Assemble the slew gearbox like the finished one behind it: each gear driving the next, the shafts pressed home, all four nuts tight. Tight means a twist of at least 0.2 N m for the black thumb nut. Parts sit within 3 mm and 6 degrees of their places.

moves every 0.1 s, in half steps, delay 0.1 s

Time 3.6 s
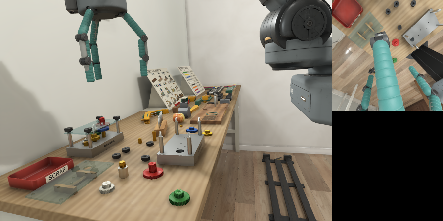C511 R467503373500600500534500594128e526425371

hold
hold
R499518502500500500460
R500538504500500500460
R498564508500500500460
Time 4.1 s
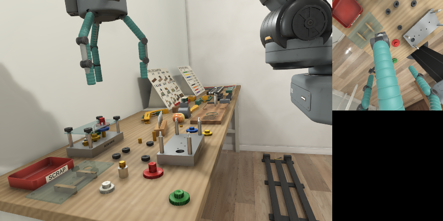C511 R467506374500600500534500594124e525425371

R494584511500500500460
R493592512500500500460
R495594513500500500460
R495594513499500502460
R495592513501500503460
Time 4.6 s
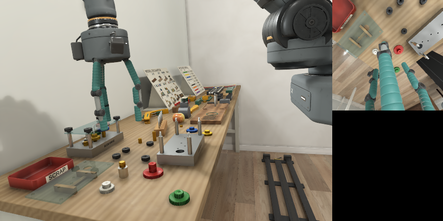C511 R466530377501600500534500594081e519430372

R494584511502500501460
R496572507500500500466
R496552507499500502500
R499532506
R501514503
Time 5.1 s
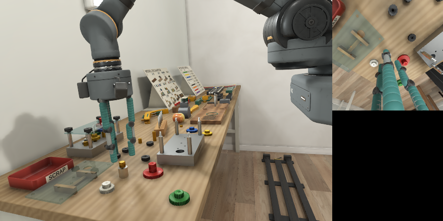C511 R464549379501600500534500594036e510439374

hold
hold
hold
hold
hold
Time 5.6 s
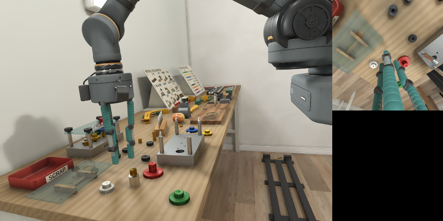C511 R465550379500600500534500594034e510439374

hold
R511500483
R523500465
R537498447502498501500
R545498438
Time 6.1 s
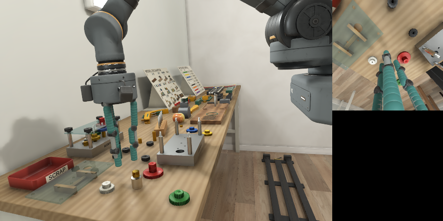C511 R469550373500600500533500594034e513437369

R536498449
R523498469
R511500488
R502500496
hold
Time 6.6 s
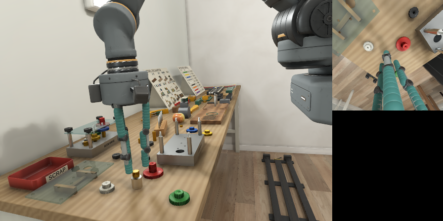C511 R475550365500600500533500594034e517434364

hold
R500510500
R502522501
R502524501500502500500
R500518500
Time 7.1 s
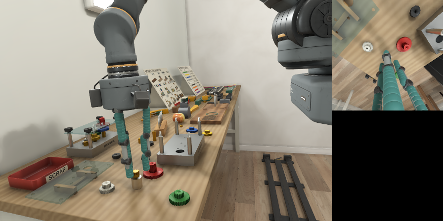C511 R476553365500600500533500594034e515435364

R500510500
hold
hold
R500500500500500500466
hold
hold
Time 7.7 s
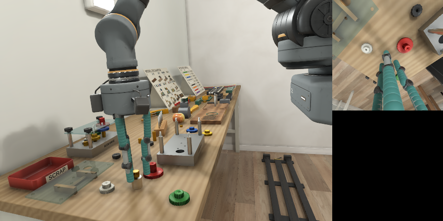C511 R475555365500600500534500594034e514437364

hold
hold
hold
hold
hold
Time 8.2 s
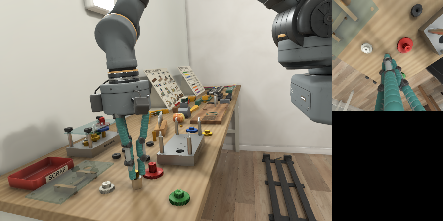C511 R475555365500600500534500594012e514437364

hold
hold
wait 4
R499480502
R503458504
R513438514
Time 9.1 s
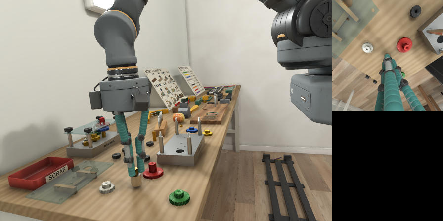C511 R475552365500600500534500594012e515436364

R524424527
R537428545498500499500
R549440556
R555446562e558466522
R556446564
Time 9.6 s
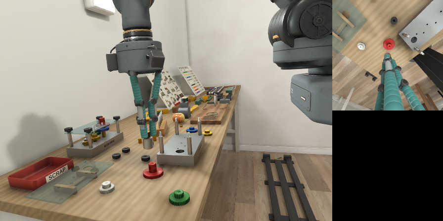C511 R485534376499600499534501594012e529424369

R555446562
R554452563
R554472563
R549500556
R531544535
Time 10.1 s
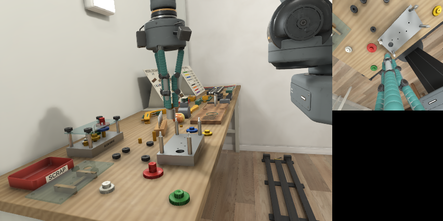C511 R499522393499600499534501594012e545416375

R511582513
R499590502
R498578499
R503556499
R502534501
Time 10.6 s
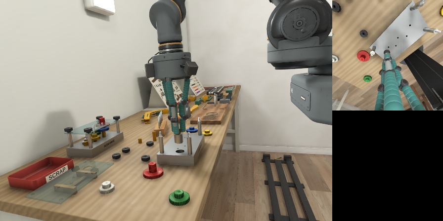C511 R502542396501600500534500594012e535421381

R500516500
hold
hold
hold
hold
R498502499
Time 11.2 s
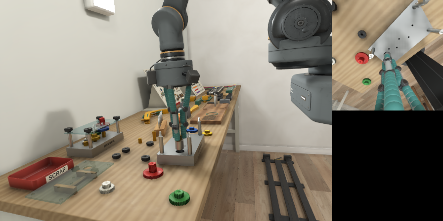C511 R502546396500600500534500594012e532423382

R498506499
R500508500
R500510500
R501510498
R500508500
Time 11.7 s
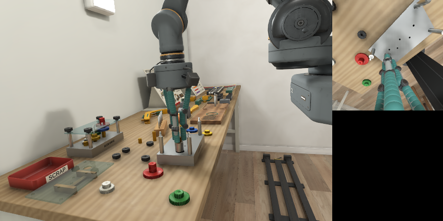C511 R502547396500600500534500594012e530424383

hold
hold
hold
R500506500
R500514500
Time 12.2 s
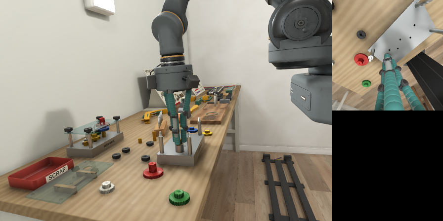C511 R502548396500600500534500594012e530424383

R500522500
R500524500
R500520500
R500512500
hold
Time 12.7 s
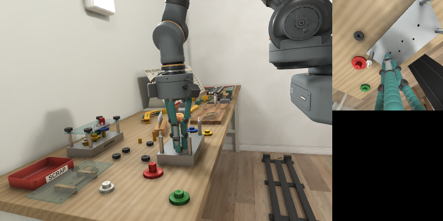C511 R502554396500600500534500594012e526427385

R500504500
hold
hold
R500500500
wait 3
R500502500500500500510
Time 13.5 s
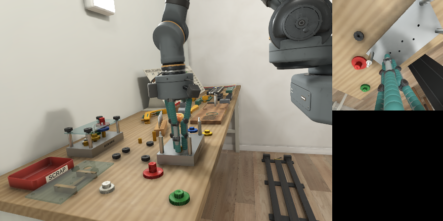C511 R502554396500600500534500594012e526427385

hold
R500504500
hold
R499492502
R499472502
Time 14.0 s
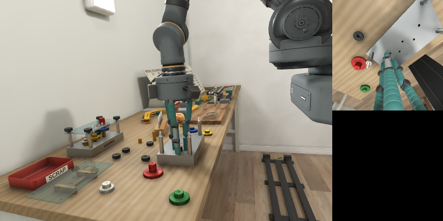C511 R502554396500600500534500594022e526428385

R502446501
R503418499
R498406508501500498497
R491414529
R483440557
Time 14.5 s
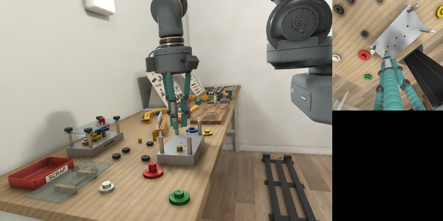C511 R502535397500600501534500594019e537419380

R478480583
R475510598
R474522604
R474520604
R475520602
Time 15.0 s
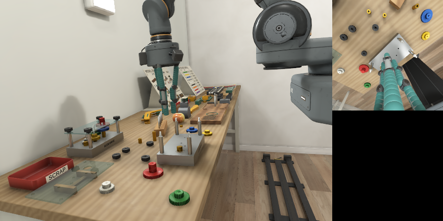C511 R495533421501600500534500594019e534421394

R475520602
R475520602501500503500
R474520599
R477518594
R480516580
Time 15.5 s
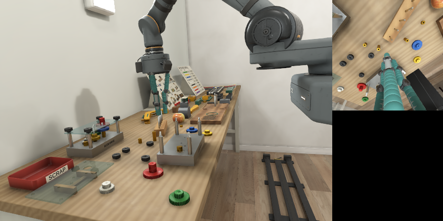C511 R488538449501600499534500594019e525431416

R486510556
R490506531
R495502513
hold
hold
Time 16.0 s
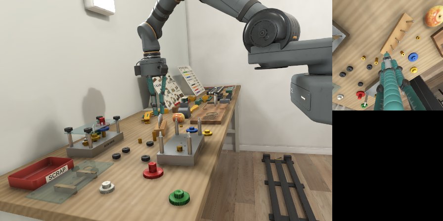C511 R485540460500600500534500594019e523437426

hold
hold
hold
R498500499
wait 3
R506510501
R511522501
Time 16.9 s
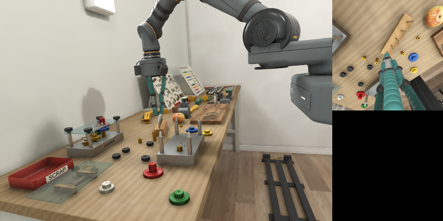C511 R485540460500600500534500594019e523437426

R506532501
R503536499
R500530500
R500518500
R500508500
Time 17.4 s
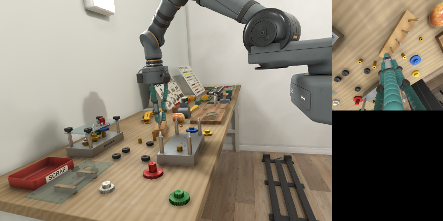C511 R486548460500600500534500594019e521440428

hold
R500500500
R500500500500500500481
hold
hold
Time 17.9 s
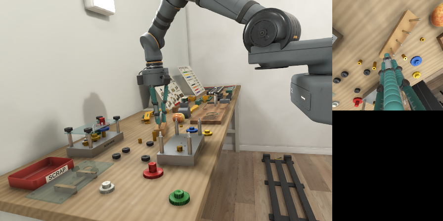C511 R486549460500600500534500594015e521440428

hold
hold
hold
hold
hold
R500480500
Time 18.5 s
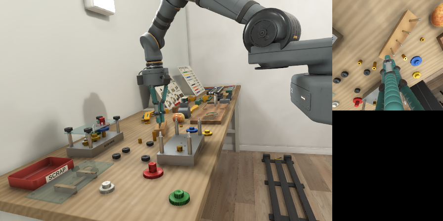C511 R486549460500600500534500594006e521440428

R500454500
R501426498
R501406498
R502398496
R503404486
